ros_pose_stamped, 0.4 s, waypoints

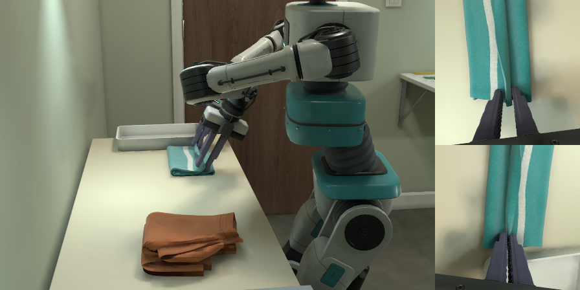R 411 -285 793, 40 21 -89, 89 12 43, 4. L 371 -80 793, 45 -4 -89, -87 -24 -43, 18. Base. Camera 230 1459 1344, 6 -95 -30, -100 -6 0
right_pose: {position: {x: 0.4105, y: -0.2848, z: 0.7933}, orientation: {x: 0.627, y: 0.743, z: 0.217, w: 0.089}}
right_gripper: {position: 0.0038}
left_pose: {position: {x: 0.3706, y: -0.0802, z: 0.7929}, orientation: {x: -0.763, y: 0.603, z: -0.193, w: 0.128}}
left_gripper: {position: 0.0177}
base: {forward: 0.0000, left: 0.0000, turn_left: 0.000}

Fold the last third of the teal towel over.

right_pose: {position: {x: 0.4108, y: -0.2847, z: 0.7933}, orientation: {x: 0.627, y: 0.742, z: 0.218, w: 0.091}}
right_gripper: {position: 0.0178}
left_pose: {position: {x: 0.3705, y: -0.0802, z: 0.7935}, orientation: {x: -0.763, y: 0.603, z: -0.194, w: 0.129}}
